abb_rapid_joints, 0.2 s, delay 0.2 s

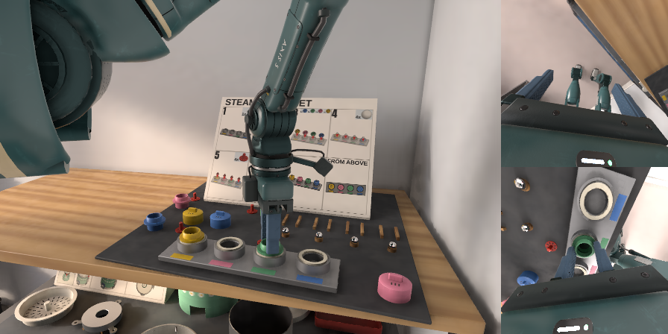R joints 4 125 -51 125 -76 36 -73, 232 -480 874, 0 1 -100, -99 14 0, 34. L joints 98 37 -79 111 -78 103 -105, 398 124 1057, 0 0 -100, 0 -100 0, 110. Torso joints 380. Base. Camera -245 -308 1141, 93 -27 -26, -28 -96 -1
T_ROB_R: MoveAbsJ [4.4,125.2,-51.0,124.6,-75.6,35.8,-73.4], vmax, fine, tool0;
T_ROB_R: g_MoveTo 34.1;
T_ROB_L: MoveAbsJ [98.0,37.3,-78.8,110.8,-78.1,102.6,-104.5], vmax, fine, tool0;
T_ROB_L: g_MoveTo 110.0;
Set_torso [380.4];
Set_base [0.0,0.0,0.0];

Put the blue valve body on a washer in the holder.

T_ROB_R: MoveAbsJ [4.9,125.6,-50.8,124.7,-74.7,36.5,-73.8], vmax, fine, tool0;
T_ROB_R: g_MoveTo 47.4;
Set_base [-0.1,0.0,0.0];
